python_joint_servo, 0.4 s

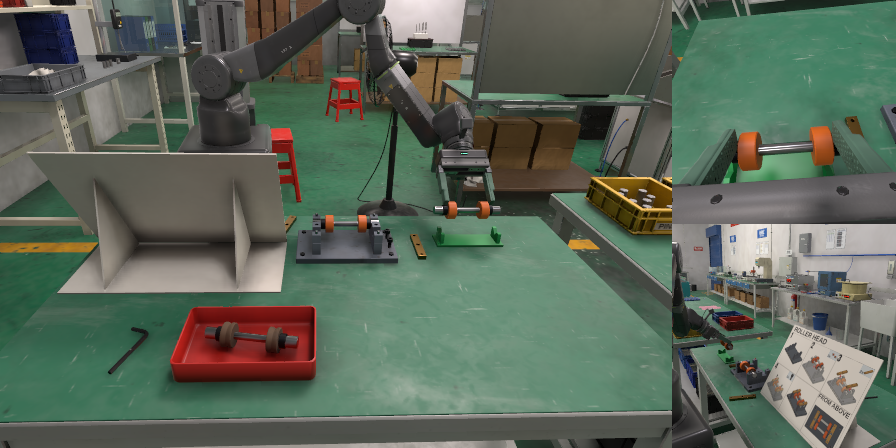R joints -68 70 68 -75 54 -52, 497 568 112, 81 -8 -58, -10 -99 0, 92. Torso joints 532. Base. Camera 1335 141 504, -88 13 -46, 14 99 2
arm.servo_j([-1.185, 1.228, 1.188, -1.305, 0.945, -0.899])
arm.gripper.move(0.092)
torso.move(0.532)
base.move(0.000, 0.000, 0.000)

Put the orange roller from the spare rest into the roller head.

arm.servo_j([-1.097, 1.026, 1.499, -1.436, 0.862, -0.786])
arm.gripper.move(0.082)
